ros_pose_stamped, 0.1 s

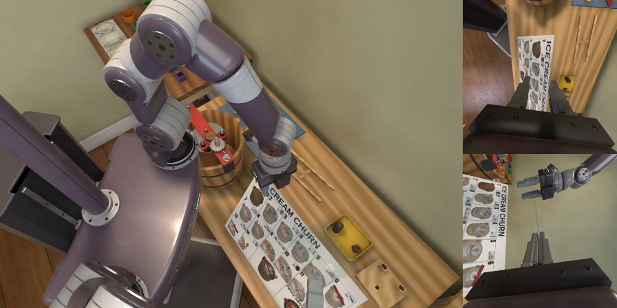R 441 -71 394, -5 100 0, 0 0 100, 3. L 324 154 343, 0 0 -100, 79 62 0, 39. Base. Camera 348 -189 1078, -17 49 -86, 97 21 -8
right_pose: {position: {x: 0.4411, y: -0.0713, z: 0.3942}, orientation: {x: 0.016, y: -0.707, z: -0.707, w: 0.019}}
right_gripper: {position: 0.0032}
left_pose: {position: {x: 0.3242, y: 0.1543, z: 0.3435}, orientation: {x: 0.437, y: 0.899, z: -0.002, w: 0.000}}
left_gripper: {position: 0.0394}
base: {forward: 0.0000, left: 0.0000, turn_left: 0.000}

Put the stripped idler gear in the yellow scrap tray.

right_pose: {position: {x: 0.4424, y: -0.0732, z: 0.3938}, orientation: {x: 0.016, y: -0.707, z: -0.707, w: 0.018}}
right_gripper: {position: 0.0000}
left_pose: {position: {x: 0.3255, y: 0.1525, z: 0.3433}, orientation: {x: 0.437, y: 0.900, z: -0.002, w: 0.000}}
base: {forward: -0.0060, left: 0.0049, turn_left: 0.004}
